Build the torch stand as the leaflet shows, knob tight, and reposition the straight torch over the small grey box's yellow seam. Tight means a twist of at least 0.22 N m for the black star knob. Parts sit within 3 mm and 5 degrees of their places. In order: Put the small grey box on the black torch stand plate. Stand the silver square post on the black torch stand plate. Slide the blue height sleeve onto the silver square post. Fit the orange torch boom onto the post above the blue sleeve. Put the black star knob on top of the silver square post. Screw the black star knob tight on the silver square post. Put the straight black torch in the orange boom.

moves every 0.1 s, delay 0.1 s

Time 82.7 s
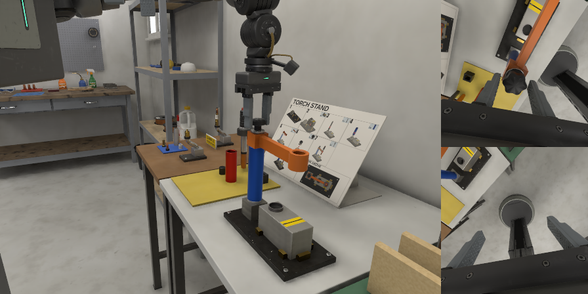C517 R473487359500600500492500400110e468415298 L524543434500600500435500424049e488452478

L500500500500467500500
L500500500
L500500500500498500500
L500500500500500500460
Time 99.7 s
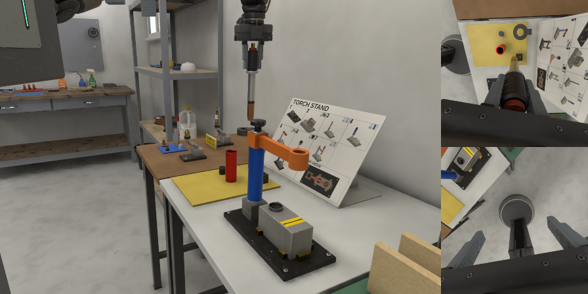C517 R473487359500600500492500400110e468415298 L527510493500600501598500518034e468431501

L507485442e514484471
L508485441e515488470
L508487441e516489467
L508488442e514486462
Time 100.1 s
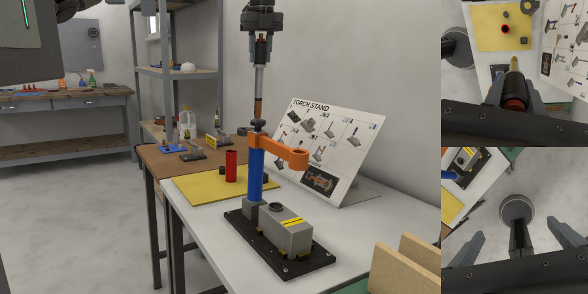C517 R473487359500600500492500400110e468415298 L530505470499600501598500518034e474426488

L508489442e513486460
L508489442
L508489442
L507491442
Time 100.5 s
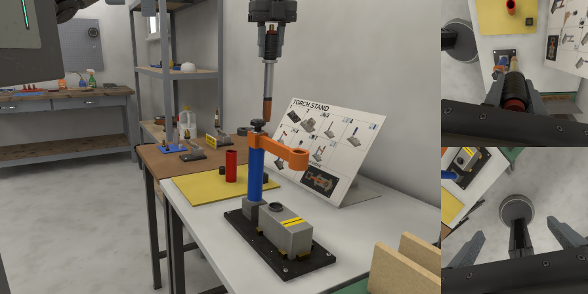C517 R473487359500600500492500400110e468415298 L534502447499600501598500518034e480422471

L508493442501500500500
L508493441e509496447
L508494441e505496445
L507496442500500499500e504500447
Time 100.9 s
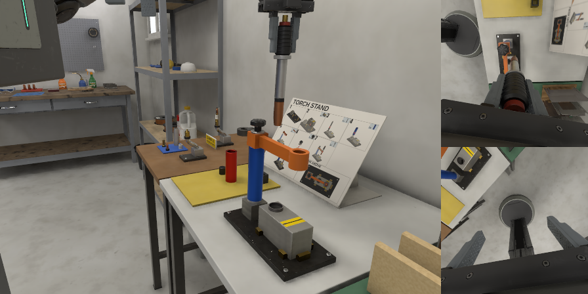C517 R473487359500600500492500400110e468415298 L537500427499600502598501518034e483421456

L507499444e504507446
L506502451e503510451
L505505461
L504507474
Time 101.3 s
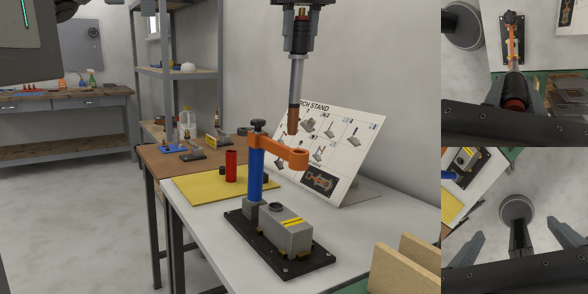C517 R473487359500600500492500400110e468415298 L540500402499600502598500518034e485425431

L502508485
L500506494
L499502498
hold
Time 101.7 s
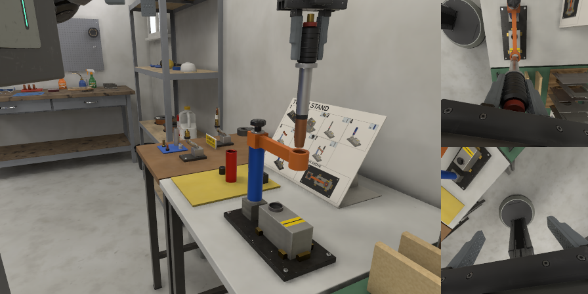C517 R474487359500600500492500400110e468415298 L541504396500600502598500518034e486427427

hold
L499498500
hold
hold
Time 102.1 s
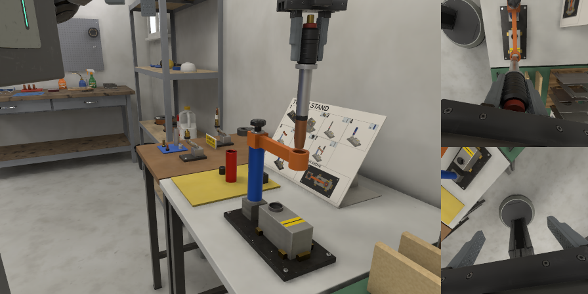C517 R473487359500600500492500400110e468415298 L541504396500600502598500518034e486427427

hold
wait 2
L499499501
L500502502
L501504503
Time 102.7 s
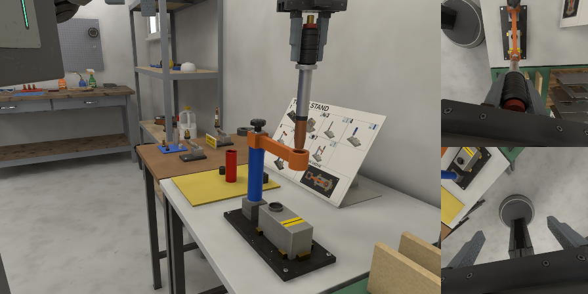C517 R473487359500600500492500400110e468415298 L541504396500600502598500518034e486427427

L500504502
L500504501
L499504499
L499504499
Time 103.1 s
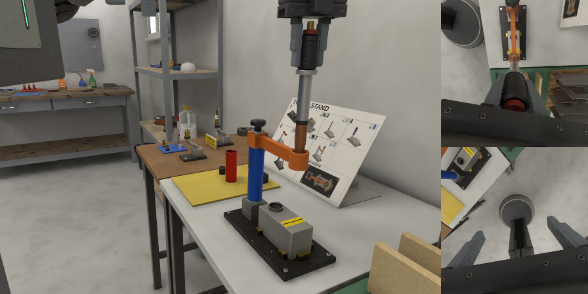C517 R473487359500600500492500400110e468415298 L542507397500600501598500518034e487429428

L498504499
L499504500
L499504501
L499504501
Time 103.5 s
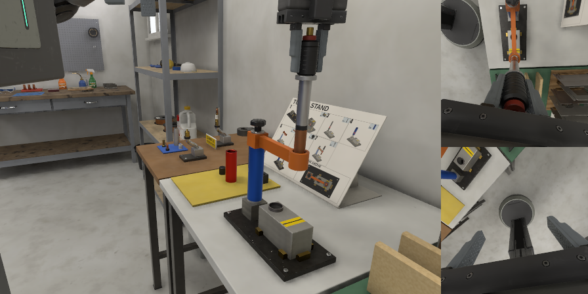C517 R473487359500600500492500400110e468415298 L542509397500600502598500518034e487430429

L499504500
L499503500
L499501500
hold
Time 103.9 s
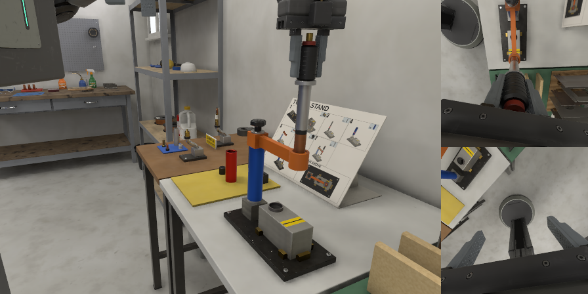C517 R473487359500600500492500400110e468415298 L542511397500600502598500518034e488431429

hold
L499506500
L499515501
L499527501
L499533501
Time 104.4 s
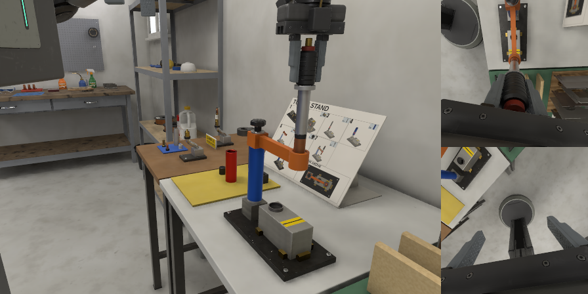C517 R473487359500600500492500400110e468415298 L542516397500600502598500518034e490435431

L498539500
L499539501
L499537501
L498534501
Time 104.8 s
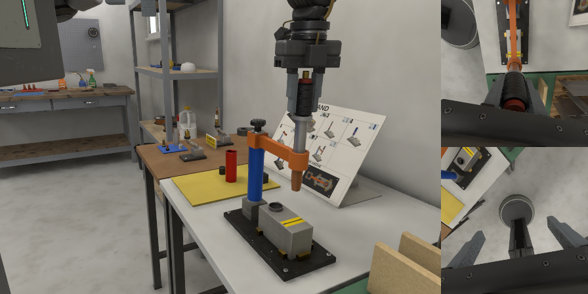C517 R474487359500600500492500400110e468415298 L542532397500600501598500518034e493444432

L498528501
L499520501
L499513501
L499508500
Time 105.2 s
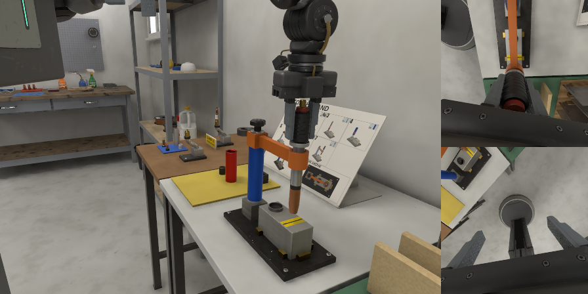C517 R474487359500600500492500400110e468415298 L542543398500600501598500518034e494451432

L499504500
hold
hold
hold
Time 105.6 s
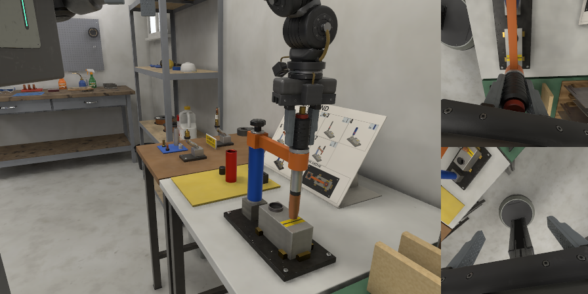C517 R473487359500600500492500400110e468415298 L542545398500600501598500518034e494452432

hold
L500498501
hold
hold
hold
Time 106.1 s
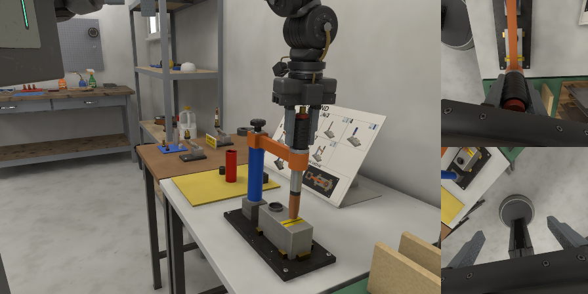C517 R473487359500600500492500400110e468415298 L542544398500600501598500518034e494452432

L499498500
hold
hold
hold
hold
L499499500500500500524
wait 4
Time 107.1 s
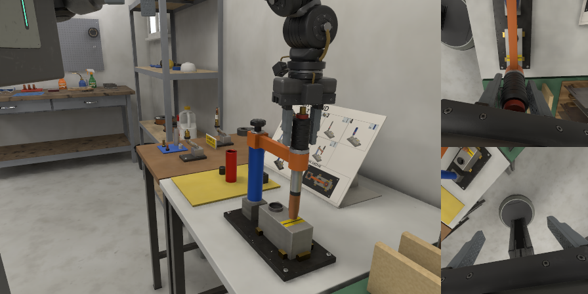C517 R473487359500600500492500400110e468415298 L541544398500600501598500518057e494452432

hold
L500497500
L500489501
L499476500
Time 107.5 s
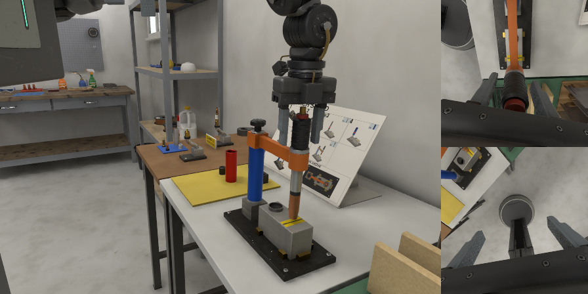C517 R473487359500600500492500400110e468415298 L542543398500600501598500518058e494450432

L499463500
L499455499
L500455499501500500500
L497462499
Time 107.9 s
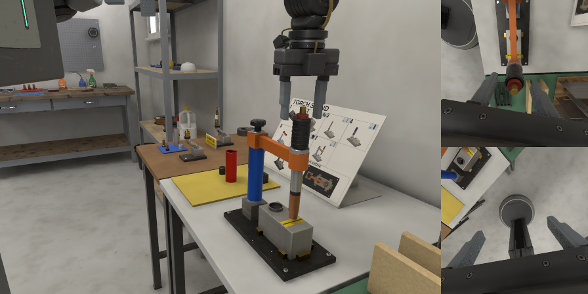C517 R473487359500600500492500400110e468415298 L541527398500600502598500518058e492440432

L491472502
L480480506
L467485511
L460489513
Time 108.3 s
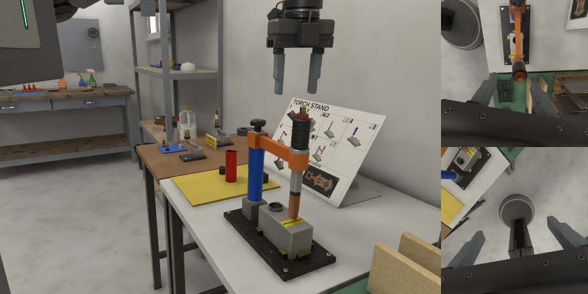C517 R473487358500600500492500400110e468415298 L534517399500600502598499518058e489432439

L461493513
L468497510
L478499506
L488500502
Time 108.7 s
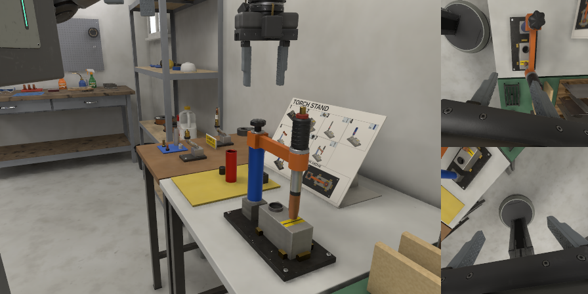C517 R473487359500600500492500400110e468415298 L521515404500600502598499518058e487428451

L495500500
hold
hold
hold
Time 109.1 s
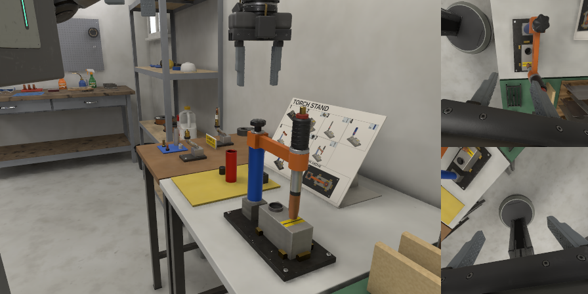C517 R473487359500600500492500400110e468415298 L520515404500600502598500518058e487428452

hold
hold
hold
hold
hold
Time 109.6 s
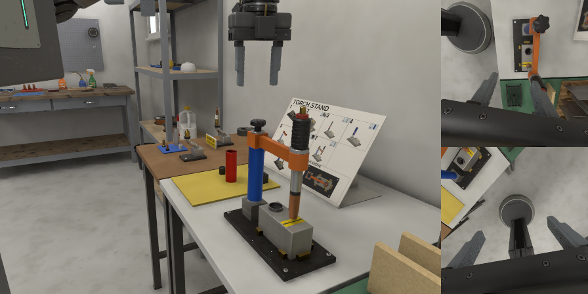C517 R473487359500600500492500400110e468415298 L520515404500600502598500518058e487428452

hold
hold
hold
hold
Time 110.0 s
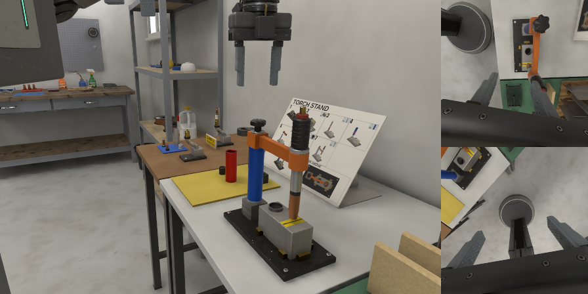C517 R473487359500600500492500400110e468415298 L520515404500600502598500518058e487428452

hold
hold
hold
hold
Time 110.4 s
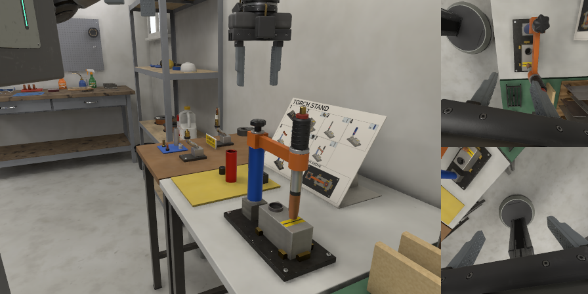C517 R473487359500600500492500400110e468415298 L520516404500600502598500518058e487428452

done
